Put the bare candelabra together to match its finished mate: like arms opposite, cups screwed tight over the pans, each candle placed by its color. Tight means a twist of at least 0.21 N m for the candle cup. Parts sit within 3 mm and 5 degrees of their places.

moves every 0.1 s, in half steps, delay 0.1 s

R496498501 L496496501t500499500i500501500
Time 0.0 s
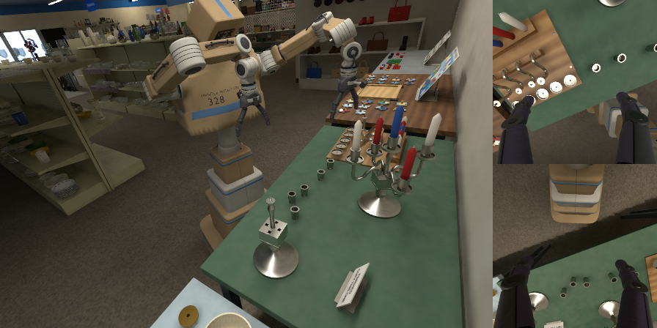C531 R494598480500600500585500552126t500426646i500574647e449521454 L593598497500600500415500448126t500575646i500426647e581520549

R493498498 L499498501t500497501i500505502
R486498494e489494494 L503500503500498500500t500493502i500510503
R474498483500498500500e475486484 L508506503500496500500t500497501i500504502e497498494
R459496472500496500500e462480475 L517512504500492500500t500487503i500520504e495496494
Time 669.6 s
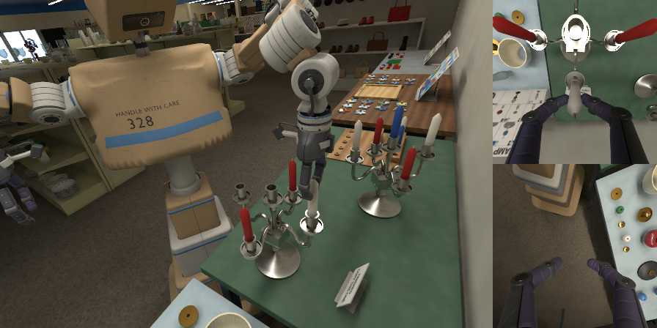C531 R369576349500600500555500416038t500472646i500527647e318500362 L525582352500600499556501583015t500516645i500484646e523503407

Lt500502500i500499500
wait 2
Lt500505500i500494500
L501498504t500508500i500492500
hold
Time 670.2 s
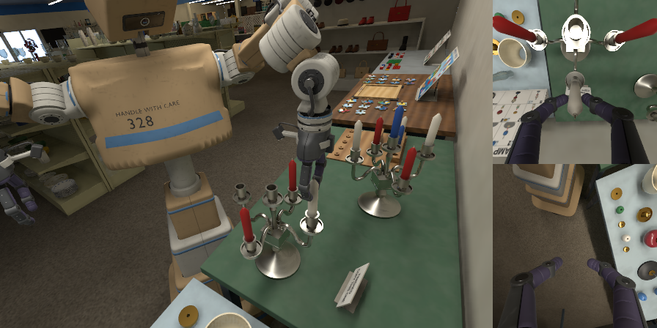C531 R369576349500600500555500416038t500472646i500527647e318500362 L525582352500600499556501583021t500519645i500482646e523503407

Lt500503500i500496500
hold
hold
L500494503t500501500i500499500
L500490503t500503500i500497500
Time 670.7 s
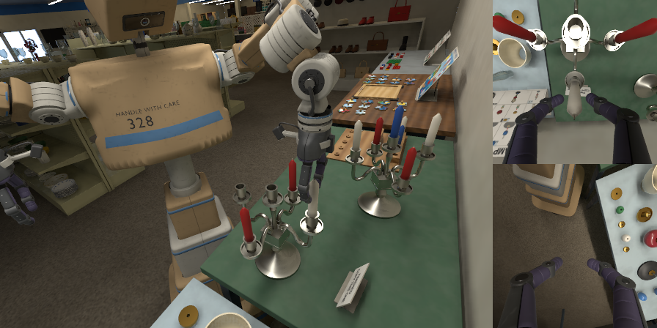C531 R369576349500600500555500416038t500472646i500527647e318500362 L525582352500600499556501583034t500525645i500475646e524503407

L500480506
L500466506
L500452506
L500442506e466468501
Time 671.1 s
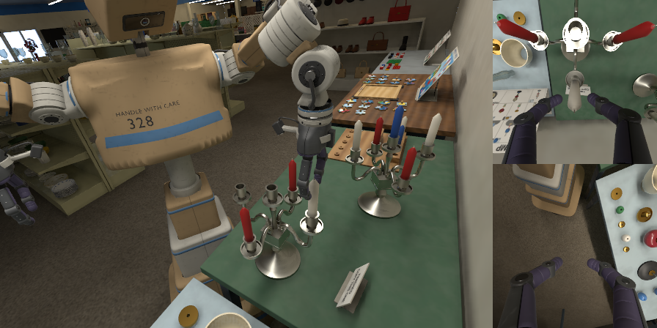C531 R369576349500600500555500416038t500472646i500527647e318500362 L525579352500600499556501583039t500528646i500472647e522501408

L503446516501506499500
L507456529501514499500
L513476547500522500500
L519490563500528500500
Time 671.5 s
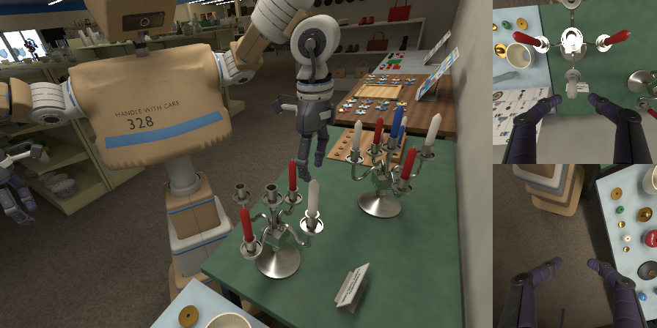C531 R369576349500600500555500416038t500472646i500527647e318500362 L525568355501600499560500580040t500528646i500472647e519494411

L523498573500534500500
L521500575501536501500
L519502572501536501500
L519502572500534500500
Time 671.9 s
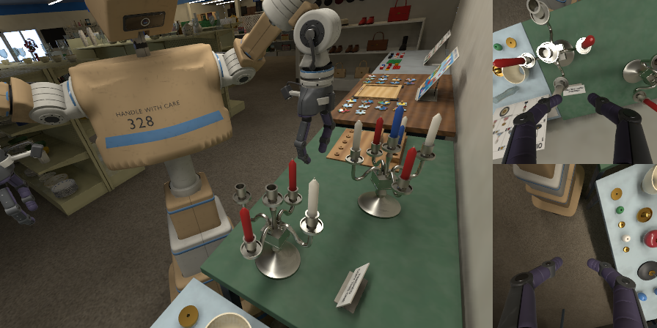C531 R369576349500600500555500416038t500472646i500527647e318500362 L529567368500600499577500564040t500528646i500472647e531490424

L516500572501534499500
L513500572503536500500e528492555
L510502569503536500500e523494552
L505504565501534501500e526506550
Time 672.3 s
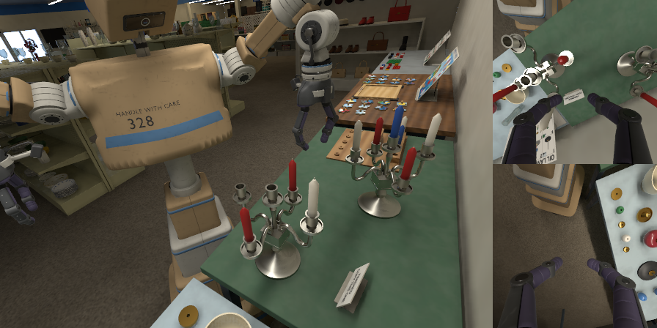C531 R369576349500600500555500416038t500472646i500527647e318500362 L533568382500600499591500542040t500528646i500472647e539488437

L504504564500534500500e527512548
L502504562500536500500
L502504565501536499500
L502504562503534500500
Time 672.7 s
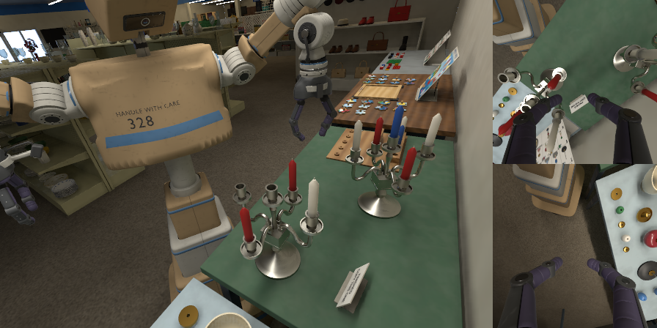C531 R369576349500600500555500416038t500472646i500527647e318500362 L534569395500600498598500518040t500528646i500472647e545490449

L503504554503530500500
L500502543503524500500
L498500528500516500500
L499500517500508500500
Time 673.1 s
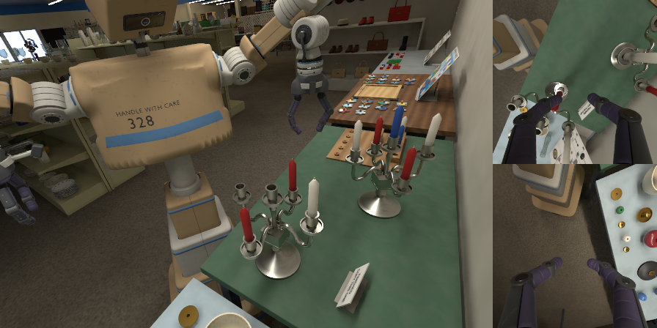C531 R369576349500600500555500416038t500472646i500527647e318500362 L535571406500600499600500496040t500528646i500472647e549493458

L500498508
hold
hold
hold
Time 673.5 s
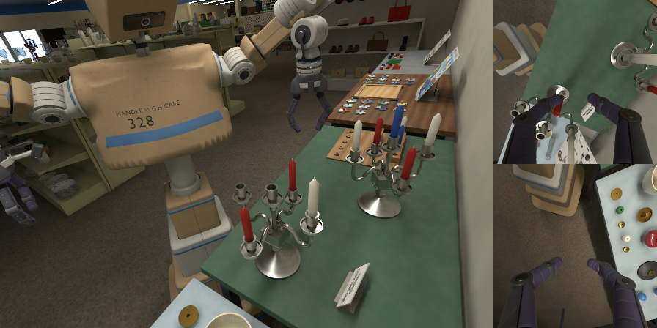C531 R369576349500600500555500416038t500472646i500527647e318500362 L535571408500600499600500493040t500528646i500472647e549494460

hold
hold
L499498501
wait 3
L497496503 B499501500
B497504500
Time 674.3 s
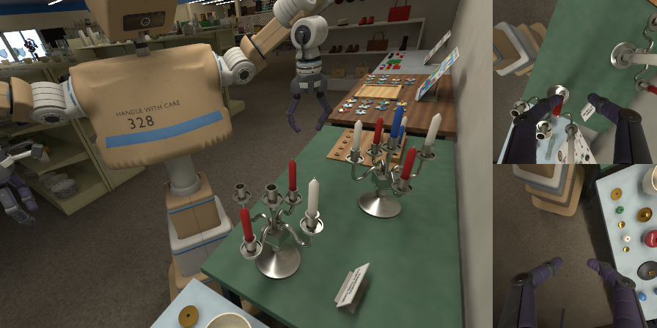C531 R369576349500600500555500416038t500472646i500527647e318500362 L535571408500600499600500493040t500528646i500472647e549494460

B495509501
B492515502
B489521502
L504500504 B485525503
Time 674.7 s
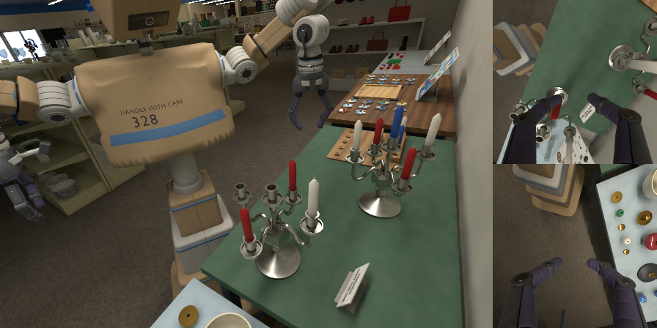C531 R373576352500600500555500417038t500472646i500527647e321500365 L537570412500600499600500493040t500528646i500472647e552493463

B483529504
B480534504
B478538504
B476541504
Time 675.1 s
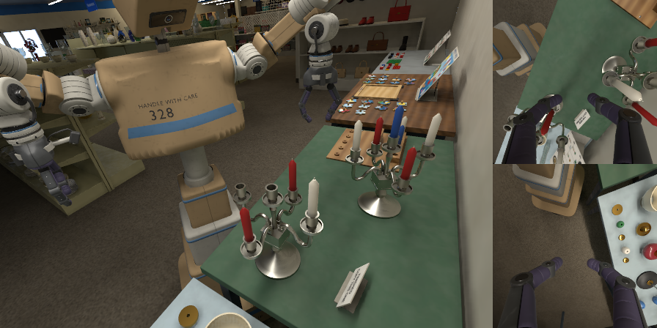C531 R385576366500600500556500417038t500472646i500527647e333500378 L549571427500600499600500494040t500528646i500472647e563493479

B474545505
B472548506
B470552506
B469553506
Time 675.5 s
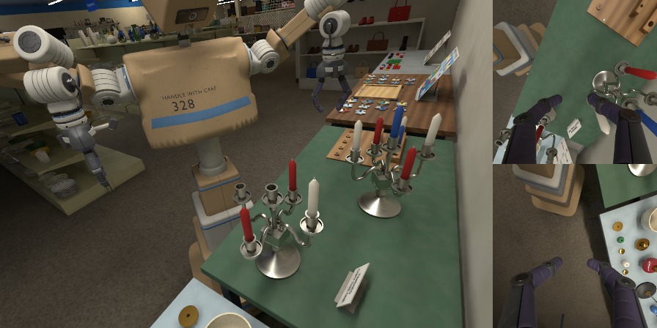C531 R398576380500600500557500418038t500472646i500527647e345500390 L561571444500600499600500496040t500528646i500472647e573493494

B469554506
B468555506
B467557506
B467556506
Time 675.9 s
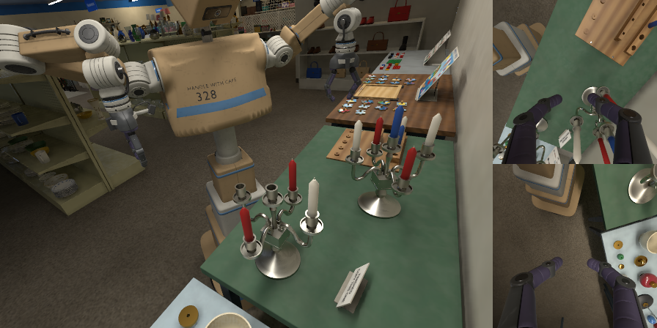C531 R416576400500600500559500419038t500472646i500527647e362500409 L578571467500600499600500497040t500528646i500472647e589493516

B467556507
B468555507
B470553506
B471551505
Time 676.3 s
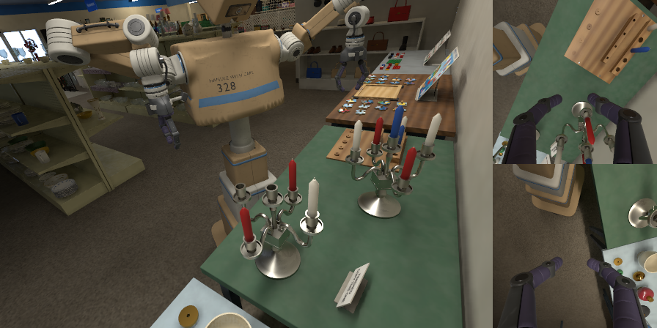C531 R434576421500600500560500420038t500472646i500527647e380500429 L595571491500600499600500499040t500528646i500472647e604493541

B471549505
B473545505
B476542505
B478540505
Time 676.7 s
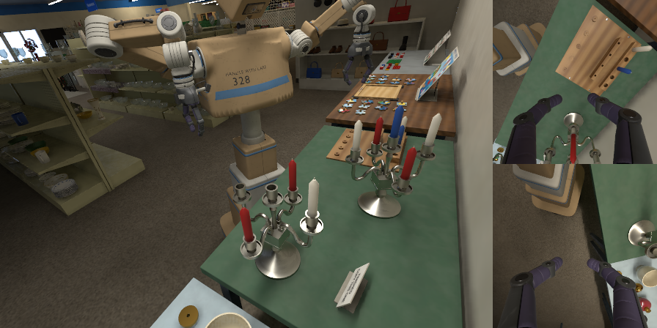C531 R449576439500600500561500421038t500472646i500527647e395500446 L608571511500600499600500501040t500528646i500472647e617493561

B480535504
B482530503
B484526503
B488521503
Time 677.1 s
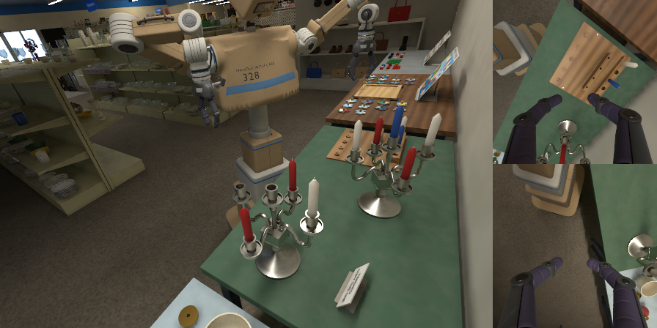C531 R459576452500600500562500422038t500472646i500527647e406500459 L618571526500600499600500502040t500528646i500472647e627493577

B491516502
B494511501
B497506500
hold
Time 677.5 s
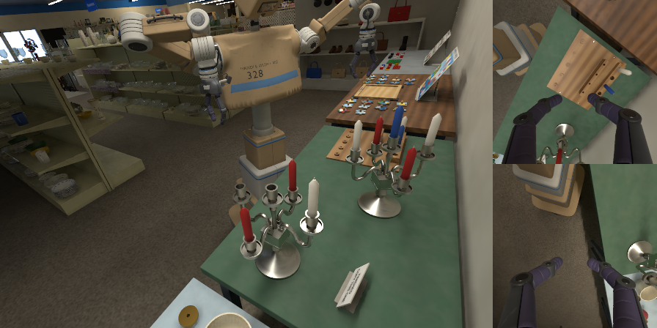C531 R464576458500600500563500422038t500472646i500527647e411500465 L622571532500600499600500502040t500528646i500472647e631493585

hold
hold
hold
L500498503
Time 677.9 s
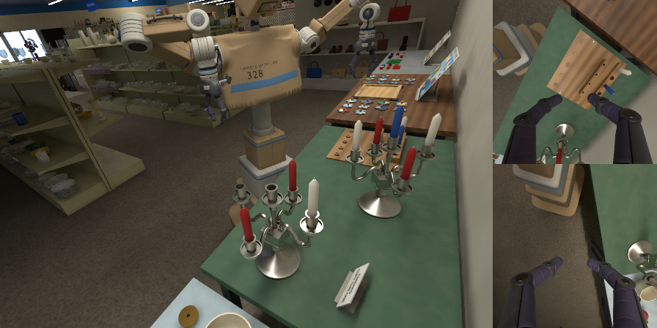C531 R463576458500600500563500422038t500472646i500527647e411500466 L622571532500600499600500502040t500528646i500472647e632493585

L507502502500504500500
L517510501500508500500
L534522499500512500500
L551534500500518500500
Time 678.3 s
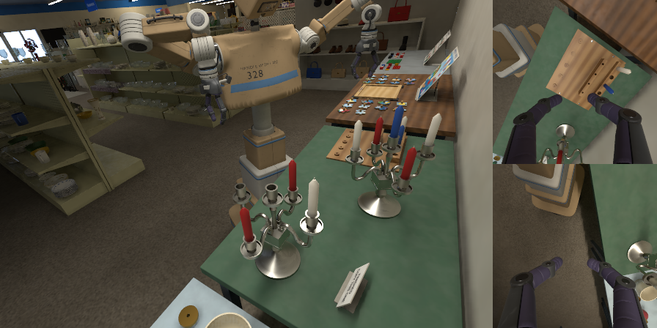C531 R463576458500600500563500422038t500472646i500527647e411500466 L625572532500600499600500499040t500528646i500472647e632494585

L567544499500526500500
L574550498499530499500i500499500
L577550499500530497500
L579552499500530497500
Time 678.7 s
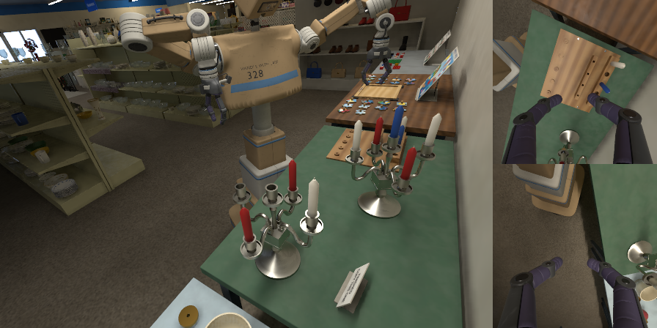C531 R463576458500600500563500422038t500472646i500527647e411500466 L638582531499600500598501481040t500528646i500472647e636500584

L581552497499530499500
L580552496497530497500t500501501
L578550497497530497500e516542473
L578550497499530496500e517552468
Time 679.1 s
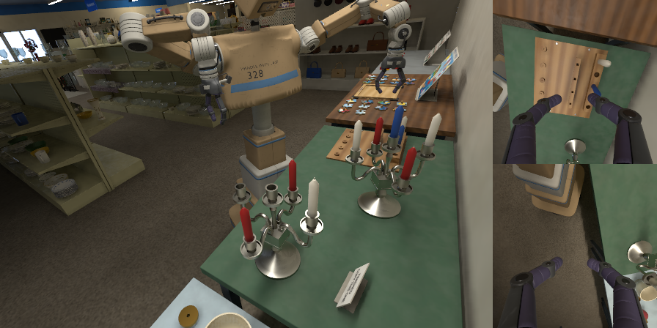C531 R463576458500600500563500422038t500472646i500527647e411500466 L655594530499600500592501460041t500529646i500471647e638506580

L577552499500526497500e513556464
L571554498499522499500e509556459
L564560499499514499500e507558456
L557564500e504558456
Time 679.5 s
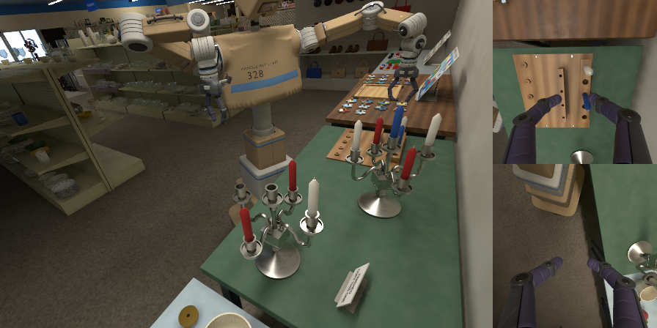C531 R464576458500600500563500422038t500472646i500527647e411500466 L671605530498600500583501445041t500529646i500471647e641517572

L545568500e501560456
L534568499497502497500e497560460
L518564500e496556471
L507560502t500498500i500501500
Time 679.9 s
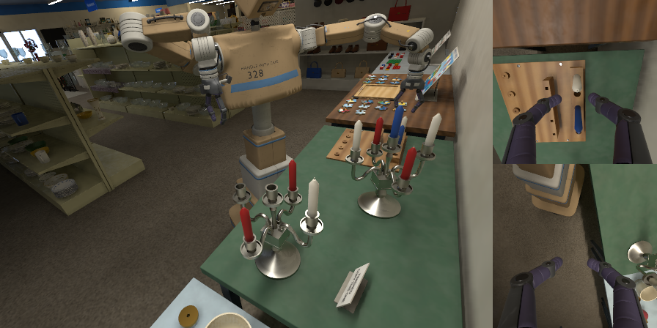C531 R464576458500600500563500422038t500472646i500527647e411500466 L680619530499600500582501443041t500529646i500471647e641529564

L500556503t500499500
L499544501t500498500
L499536501t500495499i500506499
L497526500t500499500i500501500
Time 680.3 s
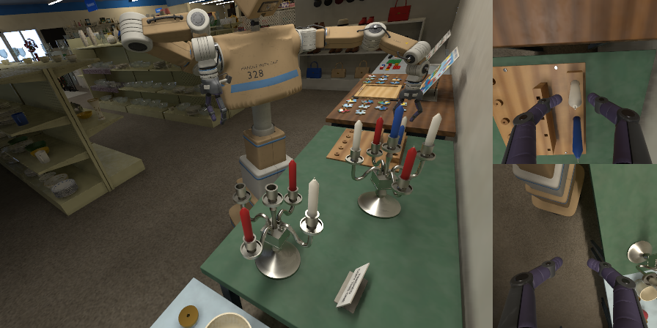C531 R464576458500600500563500422038t500472646i500527647e411500466 L681631530499600500582500443039t500528646i500472647e640537561

L496514501i500501500
L496506501
L497502503
hold
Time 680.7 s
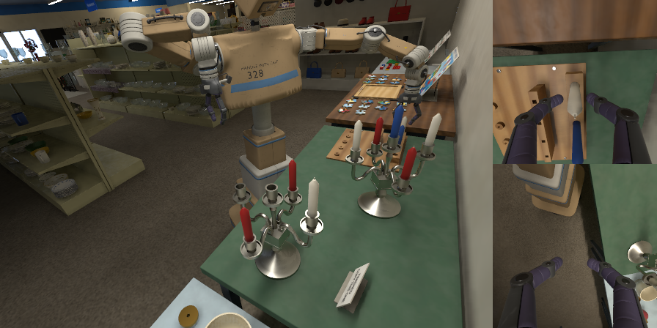C531 R464576458500600500563500422038t500472646i500527647e411500466 L681635530500600499582500443036t500527646i500474646e640540560

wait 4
L496494501
hold
hold
hold
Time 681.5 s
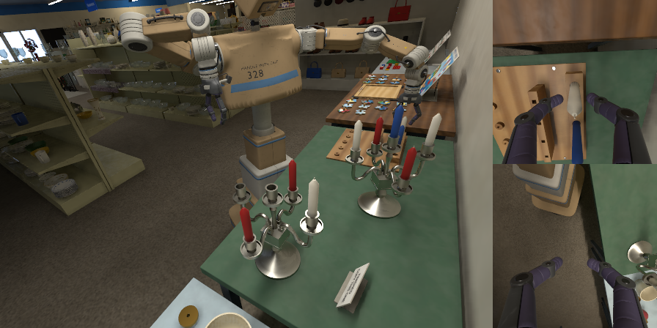C531 R464576458500600500563500422038t500472646i500527647e411500466 L681634530500600499582500443036t500527646i500474646e640540560

L496496501t500497499i500502499
L494496500t500493498i500508498
Lt500498500i500502500
Lt500495499i500508499
Lt500499500i500500501
Lt500494498i500508498
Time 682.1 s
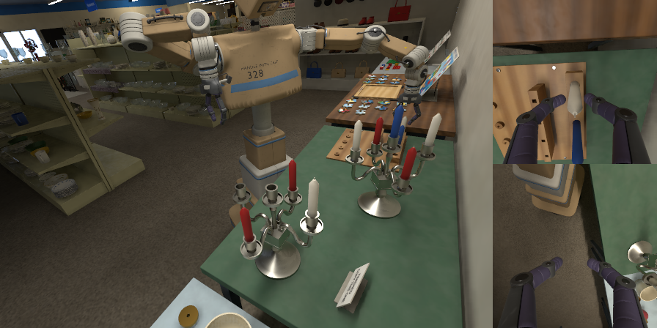C531 R464576458500600500563500422038t500472646i500527647e411500466 L680634530500600499582500443028t500523646i500478646e640540560

Lt500497501i500502501
hold
Lt500503501i500497501
Lt500497499i500506499
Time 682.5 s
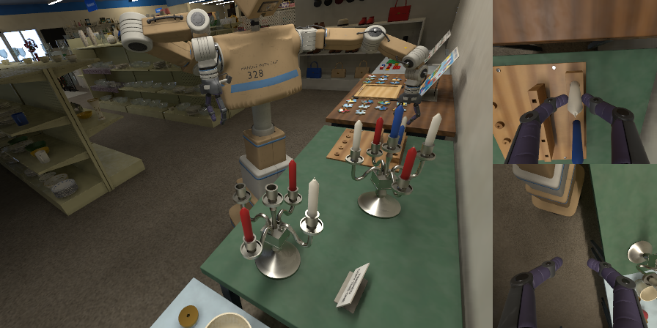C531 R464576458500600500563500422038t500472646i500527647e411500466 L680634529500600499582500443020t500518646i500482646e640540560

Lt500491497i500514496
Lt500487496i500518494
Lt500489496
Lt500489496i500516493
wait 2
